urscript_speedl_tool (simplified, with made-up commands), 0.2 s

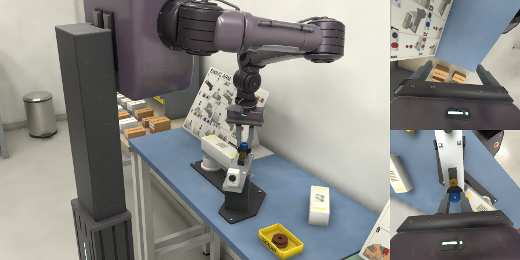R 153 588 1235, 0 100 0, -96 0 29, 25. L -97 564 1678, -1 100 0, -65 -1 -76, 110. Base. Camera 772, 0 40 92, 100 1 0

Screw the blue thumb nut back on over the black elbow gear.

right: speedl(in_tool([-0.002, 0.001, 0.000, -0.01, -0.01, 1.40]), a=5)
right: rq_move(167)
left: speedl(in_tool([0.000, 0.000, 0.000, 0.00, 0.00, 0.00]), a=5)
left: rq_move(0)
set_base([0.000, 0.000, 0.00])
